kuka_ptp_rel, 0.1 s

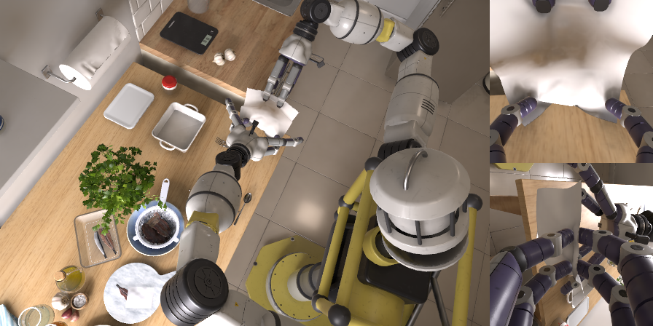R joints 124 92 -107 114 137 -81 -59, 499 -472 168, 7 74 -67, 7 67 74, 0, tips 29 -7 235, 29 17 236, -29 14 236, -29 -11 235. L joints 113 -4 -120 95 -142 -12 -20, 505 -411 54, -15 -87 -46, -99 16 1, 202, tips 29 159 208, 29 -164 206, -29 -73 235, -29 73 235. Torso joints 524. Camera 462 322 1295, 4 -40 -91, -93 -35 11

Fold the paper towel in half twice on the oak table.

L: PTP_REL {A1 -0.19, A2 0.02, A3 0.01, A4 0.01, A5 -0.03, A6 0.10, A7 -0.14}
